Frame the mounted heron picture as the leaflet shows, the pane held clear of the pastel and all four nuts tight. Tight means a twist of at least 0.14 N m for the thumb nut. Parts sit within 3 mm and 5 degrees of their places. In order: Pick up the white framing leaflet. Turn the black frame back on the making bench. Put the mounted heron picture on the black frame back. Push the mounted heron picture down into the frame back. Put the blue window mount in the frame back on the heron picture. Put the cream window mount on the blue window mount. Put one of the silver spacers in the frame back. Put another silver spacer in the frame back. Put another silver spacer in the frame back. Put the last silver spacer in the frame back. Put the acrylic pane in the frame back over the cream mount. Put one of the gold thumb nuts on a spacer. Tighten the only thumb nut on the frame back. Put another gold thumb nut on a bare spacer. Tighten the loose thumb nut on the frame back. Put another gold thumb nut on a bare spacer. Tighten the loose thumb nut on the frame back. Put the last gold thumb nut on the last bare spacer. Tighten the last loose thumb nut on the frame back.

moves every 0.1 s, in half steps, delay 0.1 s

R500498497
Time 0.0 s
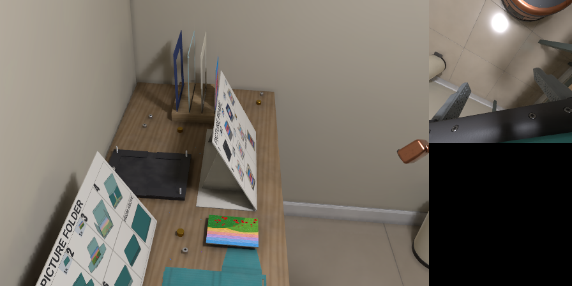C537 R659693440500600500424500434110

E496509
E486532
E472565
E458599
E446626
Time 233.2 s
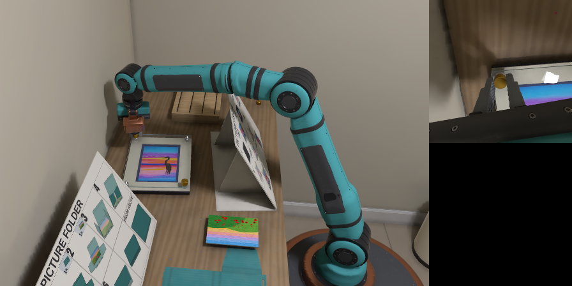C537 R440737568500600499600500507021

R502496500500586500500
hold
hold
hold
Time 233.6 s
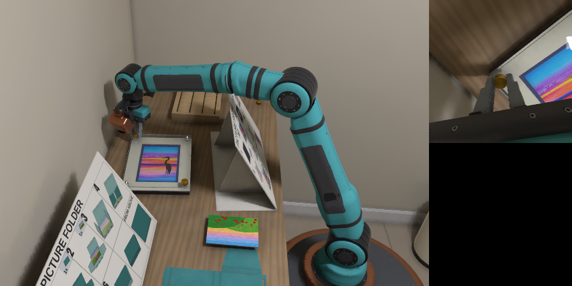C537 R440737568500600499589500455021

hold
hold
R504496498500462500514
R504496498500422500508
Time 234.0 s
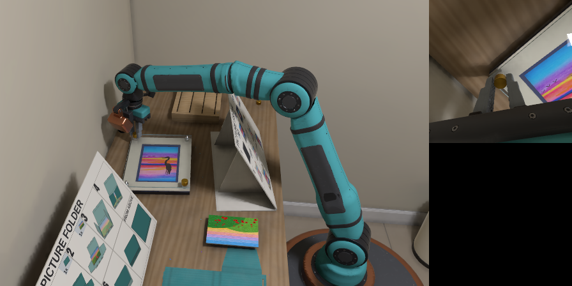C537 R440737568500600499589500454021

R504496498500390500500
R503498501500380500500
R502498502500376500500
R502498502500376500500
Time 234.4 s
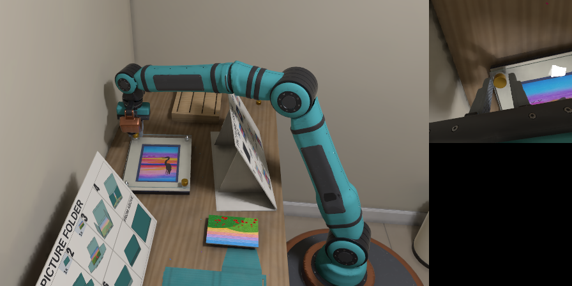C537 R440737568500600499599500510029

R502496500500374500500
R503496499500388500495
R503496499500454500500
R503496500500530500487
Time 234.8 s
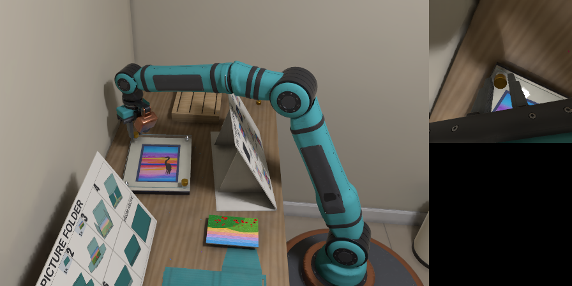C537 R440737568500600499572500570024

R503496500501588501500
R503496500501614501500
R503496499500624500500
R503496499500626500492
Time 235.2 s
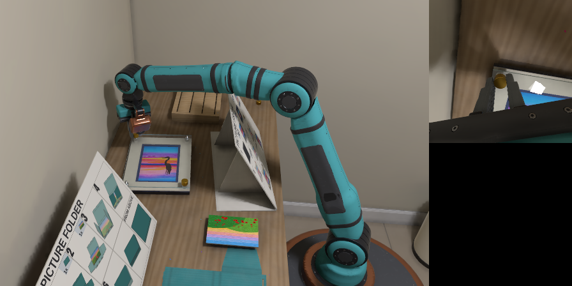C537 R440737568500600500594500533021

R502496499500626500500
R502496498500612500508
R502496500500546500500
R504496499500470500514
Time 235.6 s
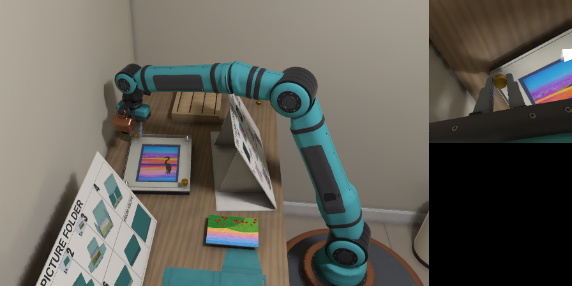C537 R440737568500600500594500467021

R504496499500412500508
R504498499500386500500
R502498500500376500500
R502498500500374500500
